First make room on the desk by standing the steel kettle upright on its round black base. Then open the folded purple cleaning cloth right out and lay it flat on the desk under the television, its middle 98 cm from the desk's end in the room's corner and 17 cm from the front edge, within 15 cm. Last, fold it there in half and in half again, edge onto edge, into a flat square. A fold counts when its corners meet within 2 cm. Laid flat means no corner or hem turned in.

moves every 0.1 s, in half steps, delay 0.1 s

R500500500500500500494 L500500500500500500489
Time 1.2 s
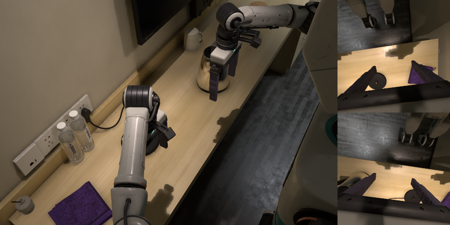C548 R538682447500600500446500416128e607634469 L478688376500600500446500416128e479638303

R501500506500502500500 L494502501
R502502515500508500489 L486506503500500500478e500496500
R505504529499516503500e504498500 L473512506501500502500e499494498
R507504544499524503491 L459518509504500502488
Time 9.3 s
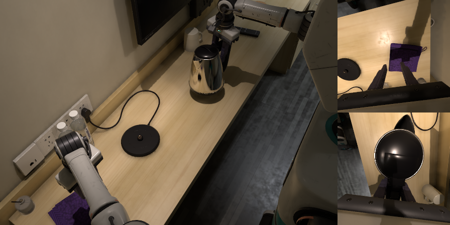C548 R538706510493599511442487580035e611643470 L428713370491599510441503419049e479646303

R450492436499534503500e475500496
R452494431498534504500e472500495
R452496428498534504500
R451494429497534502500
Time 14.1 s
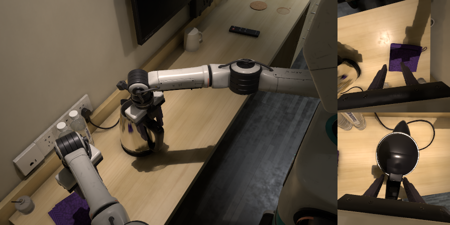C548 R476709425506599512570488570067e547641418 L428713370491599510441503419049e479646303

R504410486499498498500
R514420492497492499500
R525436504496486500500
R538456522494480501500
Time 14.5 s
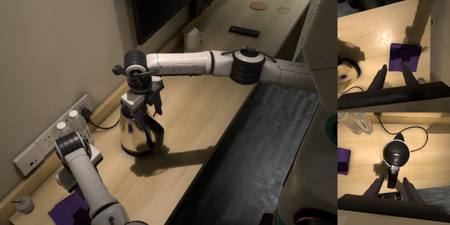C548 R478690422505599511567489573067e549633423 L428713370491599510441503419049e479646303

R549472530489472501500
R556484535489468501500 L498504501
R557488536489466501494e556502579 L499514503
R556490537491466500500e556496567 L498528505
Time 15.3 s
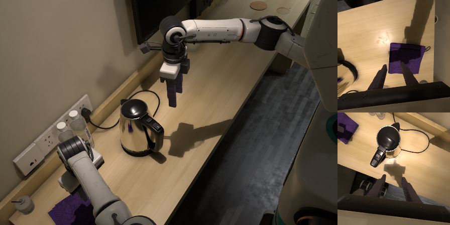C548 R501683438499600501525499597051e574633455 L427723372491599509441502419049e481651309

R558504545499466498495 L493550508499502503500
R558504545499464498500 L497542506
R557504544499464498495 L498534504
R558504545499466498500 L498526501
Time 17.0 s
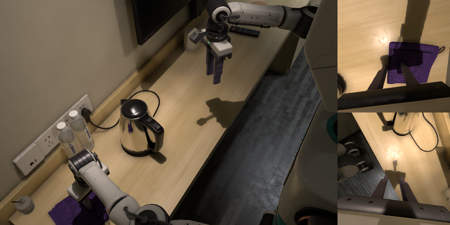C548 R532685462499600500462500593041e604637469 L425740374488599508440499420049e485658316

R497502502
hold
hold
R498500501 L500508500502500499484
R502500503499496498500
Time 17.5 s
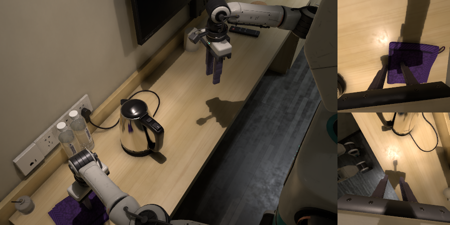C548 R531685462499600500462500593041e604637469 L425740374488599508440499420049e485658316

R506502506499490498500 L500508500502498499490
R509504511500482500500 L500508500500498500490
R513504515500476500500 L500508500500498500490
R520504519500472500500 L504508502501498497490
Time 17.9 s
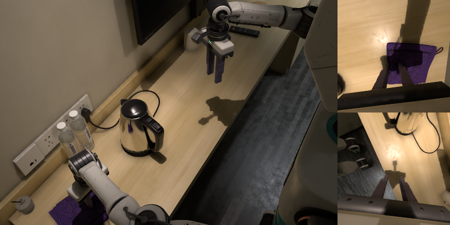C548 R534686465500600500448500586041e606637469 L425740374488599507442499419039e485658316

R521506520500468500500 L504508502501496497490
R521506520500466500500 L502508499502496499490
R521506520500468500500 L503508501502498499490
R521506520500468500500 L502508499502498499490
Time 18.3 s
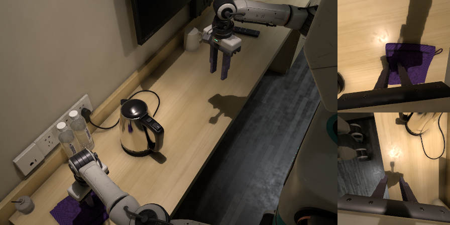C548 R539687469500600500429500570041e611638470 L425740374488599508443499418029e485658317

R521506520502468499500 L502506499501498497490
R521506520502468499500 L502502499501498497490
R522506522500468500500 L504494502500498500490
R522504522500468500500 L504480500500500500490
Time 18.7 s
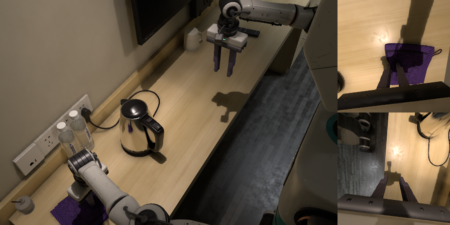C548 R543688474500600500415500552041e616638471 L425739374488599507445499417020e484657316

R521504520500468500500 L504466500501500497490
R521506520500468500500 L511450499501496497494
R521506520500468500500 L522438502498494497494
R523506519500468500500 L530430497497492495494
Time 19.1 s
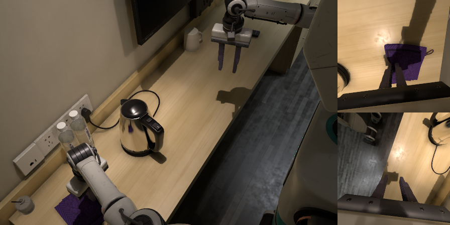C548 R548689478499600500404500530041e621639471 L428729374489599507446500416012e482653311

R523506519500468500500 L537426497499492494500
R522504518502470499500 L539430496499492494495
R519504517502474499500 L535438496496492493495
R512504514500482500500 L526454497497494495495
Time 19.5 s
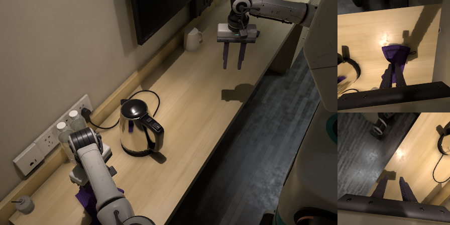C548 R553691483500600500400500505041e625639471 L437712373493600504452501412010e480646306

R508502509500488500500 L516470500498496497500
R504500502 L507486501
hold
R500500500 L500500500500498500500
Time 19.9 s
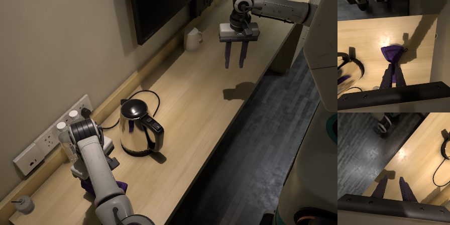C548 R554691483500600500400500501041e626639470 L438710373494600504453500412010e479644306

hold
hold
hold
hold
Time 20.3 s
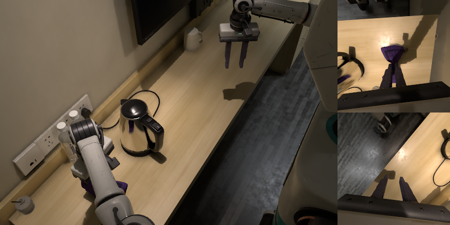C548 R554691483500600500400500502041e626639470 L438710373494600504453501411010e479644305

hold
R502500499
hold
hold
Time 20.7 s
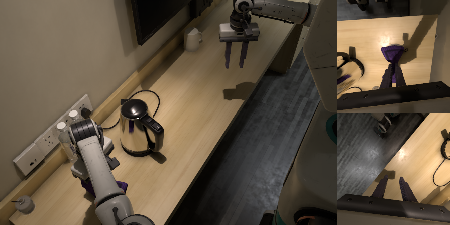C548 R554691483500600500400500502041e626639470 L438710373494600504453501411010e479644305

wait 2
R502500503500496500500 L509496504500494500500
R505502504500490500500 L522490506500488500500
R507504508500484500500 L536484512500482500500
R510504510500480500500 L550478515500474500500
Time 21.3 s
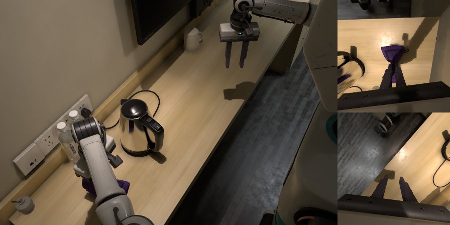C548 R555691484500600500400500494041e627639470 L443708375494600503461501408010e479644304

R512506514500476500500 L561474518499468498500
R513506515500472500500 L566472520499466498500
R512508514500472500500 L570472522499464498500
R512508514500472500500 L572474521499464498500
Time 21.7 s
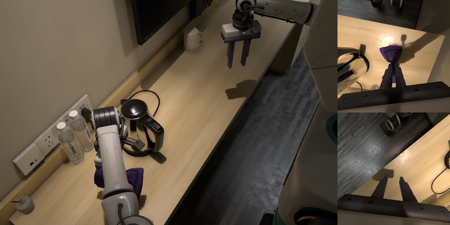C548 R557692487500600500403500477041e629640470 L455702379493600502482500402010e479642306

R512506514500472500500 L575480522500464500500
R511504512500474500500 L579486522500464500500
R509506508500476500500 L582490523499464498500
R509506508502476499500 L583494524499464498500
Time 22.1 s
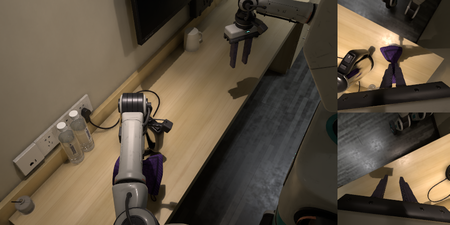C548 R560694490500600500410499457041e631640470 L472698383492600499509500400009e480641310

R509506508502476499500 L585496525498464501500
R509506508500476500500 L586498527500464500500e513492543
R509506508500478500500 L583498529500464500500e515488542
R507504508500480500500e504494500 L581500534500464500500e519492549
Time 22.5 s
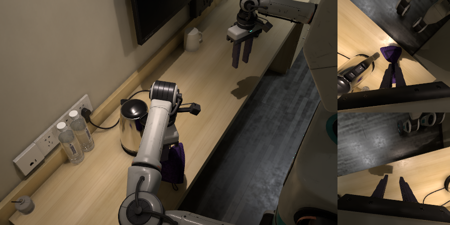C548 R562695491500600500419500441041e633640470 L491697389492600497535500406009e483640320

R505504504500484500500 L578502545500466500500
R502502503500490500500 L575506556502468499500
L571508568502470499500
R500500500 L567512577503474498500
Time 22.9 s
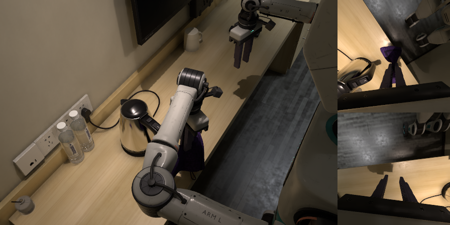C548 R563696492500600500426500433041e633639470 L510698403494600495560500420009e491639335

L561516580508478498500
L555524581514482501500
L543534579523488503500
L528540578530494504500
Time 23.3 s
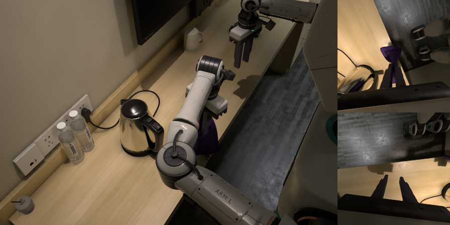C548 R563696492500600500426500433041e633639470 L522704420493600503570507429009e502642348

L510548570530498504500
L495552565530500504500
L480554557528502505500
L468554553526502506500
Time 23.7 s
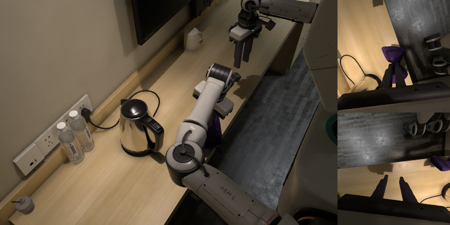C548 R563696492500600500426500433041e633639470 L523713433491597521570521432009e503648348

L463556548525500507500e499544489
L463554548525500507500e502552487
L464550546522502506500
L466544542519502505500
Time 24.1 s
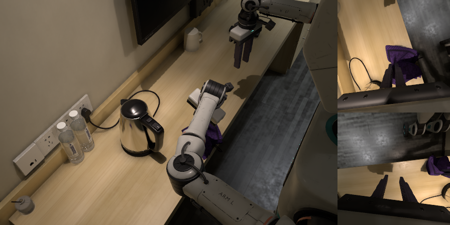C548 R563696492500600500426500433041e633640470 L515727445487592538569536437009e505658347

L470540540516500505500
L472536536514500504500
L472530532511502503500
L476526527511502503500
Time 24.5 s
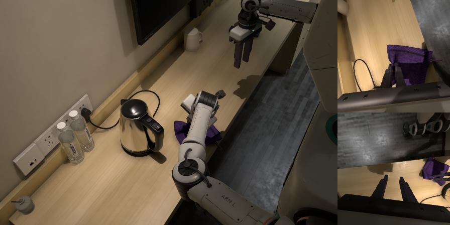C548 R563696492500600500426500433041e633640470 L509735453485587546568543441009e509663348

L484518521508500502500
L489512513505500502500
L493506508
hold
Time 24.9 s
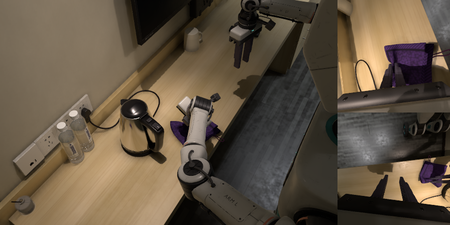C548 R563696492500600500426500433041e633640470 L507737456485585550567546442009e511664349

L500502500501500502500
hold
hold
L498502501
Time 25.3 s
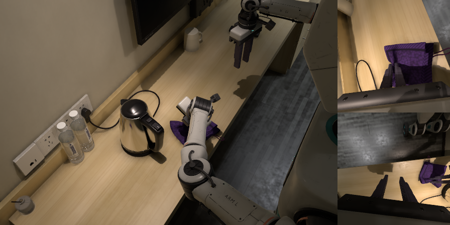C548 R563696492500600500426500433041e633640470 L507737456484585550567547442009e511665349

L498500501
L497498502
L498496504
L498494504
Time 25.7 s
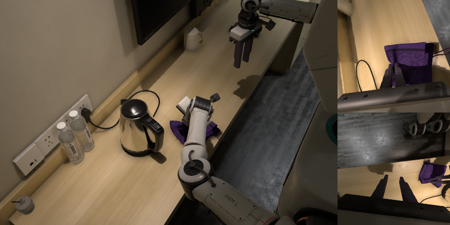C548 R563696492500600500426500433041e633640470 L506737457484585550567546442009e511664350

L499496503500500500521
L498498501
hold
hold
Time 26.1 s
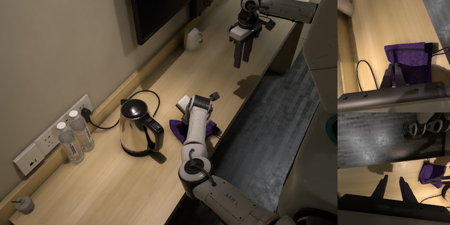C548 R563696492500600500426500433041e633640470 L506736457485585550567546442009e511664350

hold
hold
L500498500
L500484500
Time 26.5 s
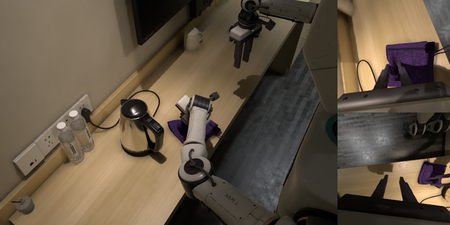C548 R563696492500600500426500433041e633640470 L506736457484585550567547442030e511664350

L499468498
R496502498500498500500 L501448490498502501500
R492506493500496500500 L504434479496506500500
R482510489500492500500 L506438458488514500500
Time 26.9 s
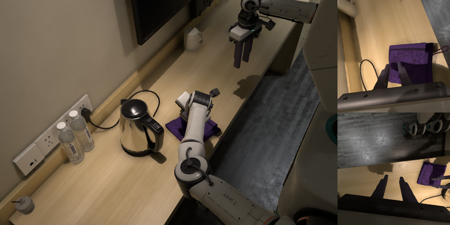C548 R562696492500600500426500432041e633640470 L506727455484585550566546441030e505658348

R475516484500490500500 L509452435481520499500
R469520481500488500500 L512462420477522499500
R465520479500486500500 L514468411475524500500
R465520479500486500500 L514472407475526500500
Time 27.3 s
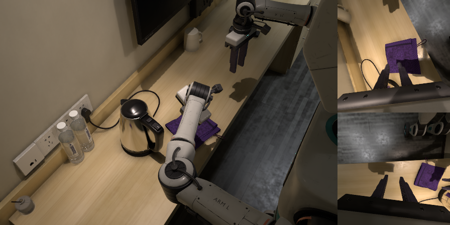C548 R556700488500600500432500426041e627641470 L509717441491591540556537426030e496651340

R464522477500486500496 L513472405474528499500
R460524470500484500500 L508474408475528500500
R455524461501482502494 L504478413477528499500
R445528448501480502500 L497482417479528500500
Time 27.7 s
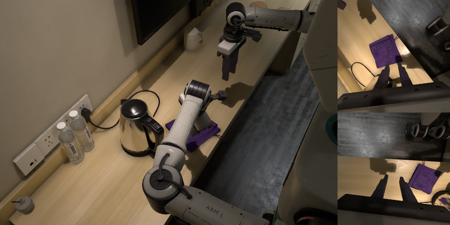C548 R546705481500600500443500418036e620643470 L511710418497597523537522410030e489646331

R439532438500478500497 L488486422482528501500
R436534431500476500500 L483490425485528502500
R432534428500476500500 L480492424487528501500
R432534428500474500500e432512486 L478490425487528501500
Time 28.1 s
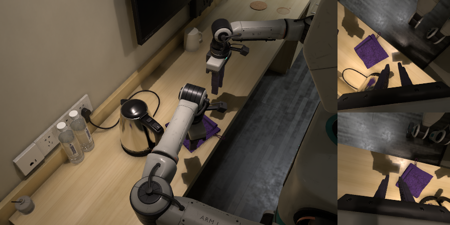C548 R534712468500600500457500410033e606647469 L508707403499599513519513403030e484643321

R432536428499474503497e433508483 L479490427485528502500
R436532431499476503500e435512479 L481492430487526501500
R441530437500478500500e440520474 L481492435487524501500
R455522452500484500500e453516478 L486494451489518501500
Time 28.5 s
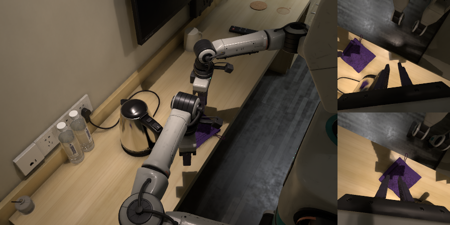C548 R519719452500600500475500403030e591650464 L504705387500600504498504400030e480641312

R472514470499490503500e472510486 L490496471493512499500
R488506486e488500495 L497498486
R495502496e497498499
R500500500500500500500
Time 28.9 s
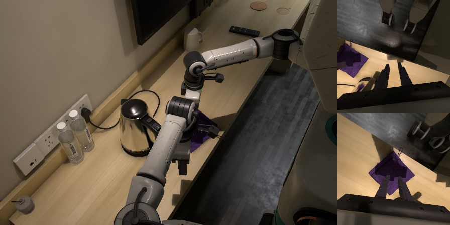C548 R514722446500600500481500402030e587651462 L502704381500600500490500400030e480640309

L500500500
R499500498
R492508491
R486518480500498500500
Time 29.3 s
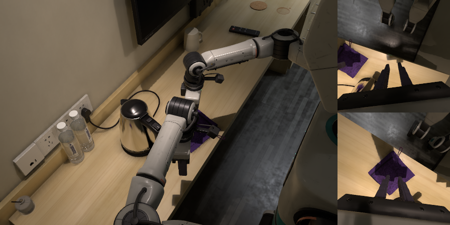C548 R513723446500600500481500402030e586651461 L502704381500600500490500400030e480640310

R476530465
R467542454500498500500
R468550456
R474550466501498502500
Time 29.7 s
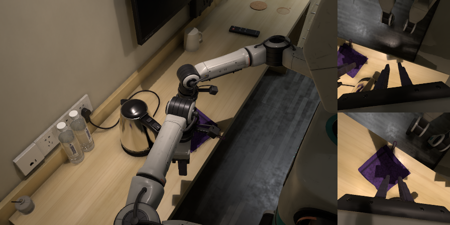C548 R506733436500600500483500401030e579656456 L502704381500600500490500400030e480640310

R485544481
R495536491
R499524498
R500512500500500500494
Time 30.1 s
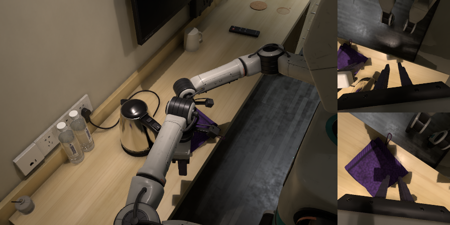C548 R505740434500600500483500401030e577659453 L502704381500600500490500400030e480640310

R500506500500498500500
R500504500500498500490
R501504502500498500490
R500504500500496500490
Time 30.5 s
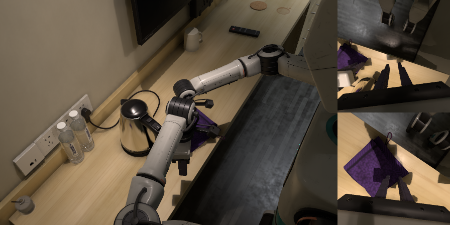C548 R505740434500600500485500401021e576660453 L502704381500600500490500400030e480640310

R500504500500496500490
R500504500500496500490
R500504500500498500490
R500504500500498500500
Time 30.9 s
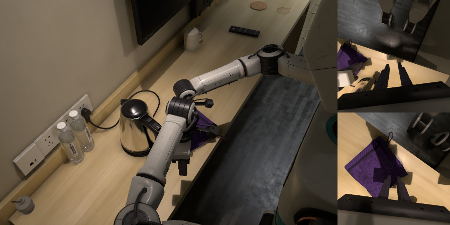C548 R505740434500600500487500401011e576660453 L502704381500600500490500400030e480640310

R502504499500496500494
R502504499500496500494
hold
R502504499499498498500
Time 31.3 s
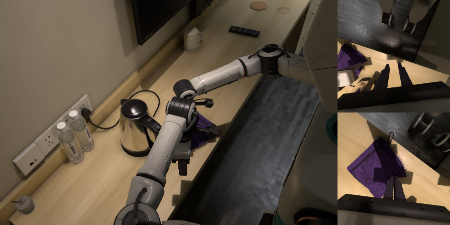C548 R505740434500600501489501401004e576659453 L502704381500600500490500400030e480640310

R502504499499496498500
R503504501
R504496502
R503488505
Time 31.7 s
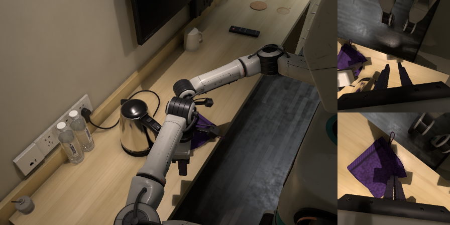C548 R505739434500600500491500400003e576659453 L502704381500600500490500400030e480640310

R503476510500504500500
R505466513
R506470510500504500500
R503480505
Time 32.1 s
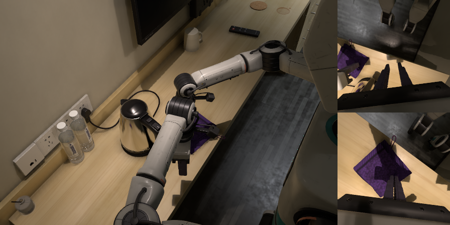C548 R506733437500600500488500401003e578656455 L502704381500600500490500400030e480640310

R500490504
hold
hold
hold
R500500491500502500500
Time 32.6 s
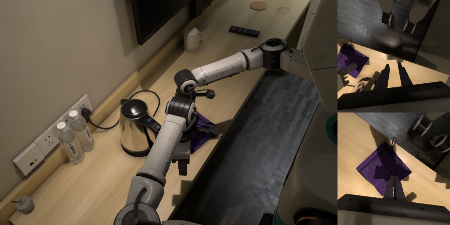C548 R506732437500600500488500401003e578656456 L502704381500600500490500400030e480640310

R499502482500504500500
R499502470500506500500
R500502463498508501500
R499494466497514499500
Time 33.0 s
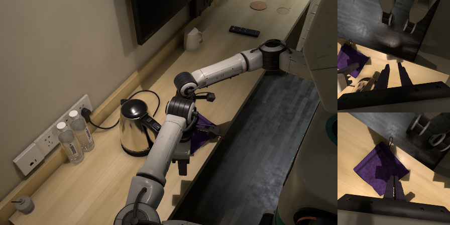C548 R506732432500600500484500401003e577656455 L502704381500600500490500400030e480640310

R499486478496520500500
R499478498492524502500 L501502502500502500500
R502474515491530500500 L503504505
R504476523490532499500 L503506510
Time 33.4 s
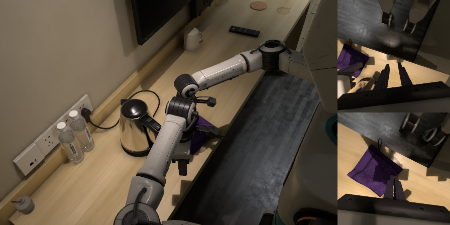C548 R506728430499600495465495406003e578656456 L502705382500600500490500401030e480640310

R507484528490532499500 L505508513
R508488530488534500500 L507510517500502500500
R509490532490534499500 L509510516
R507490533490532499500 L507510517500502500500
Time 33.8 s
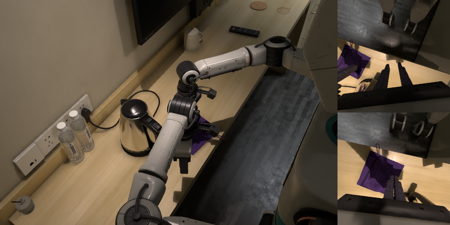C548 R508725437497599488442488419003e583655459 L504707385500600500489500401030e481641313

R507490533490532499500 L507510517501502502500
R506490531490532499500 L507510517501502502500
R506492531490532499500 L507512517500502500500
R507496528487532498500 L507514517
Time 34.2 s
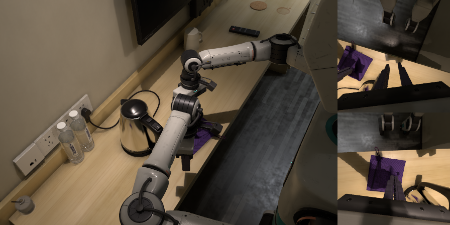C548 R509723444495598481424484437003e588655461 L505709389500600500487500401030e482643317

R506500527485530497500 L505516518500502500500
R506504527485530497500 L505518518500504500500
R505506525485530497500 L504520519
R506506522484530495500 L504520519502502499500
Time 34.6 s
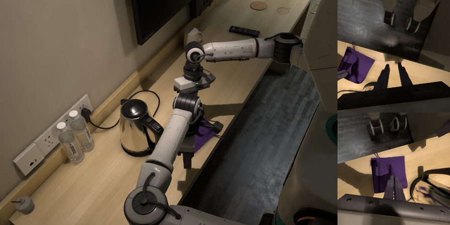C548 R510723449492596472412480456003e591656462 L506713392500600499485499401030e484644322

R506504522484530495500 L504520519502504499500
R505504525482528496500 L504520519
R505506525483528498500 L505518518501502502500
R504506523485528497500 L503518517501502502500
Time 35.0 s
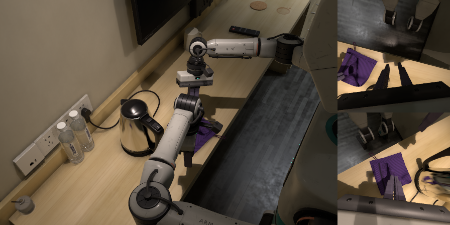C548 R511724454487592462405478480003e594658463 L507717396501600500483500401030e486647325

R505504520486526496500 L503518517500502500500
R503502517489520497500 L502514512500502500500
R502502512493512499500 L502508508
R500502504496506500500
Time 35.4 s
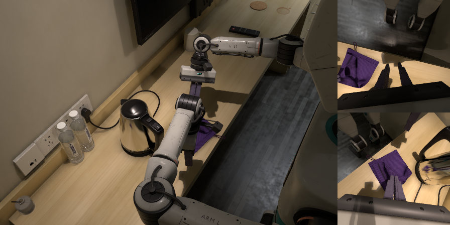C548 R512725458482588456402479499003e595660463 L508720400500600500482500402030e487648328

hold
L500500500
hold
L501502502
L499506514501502502500
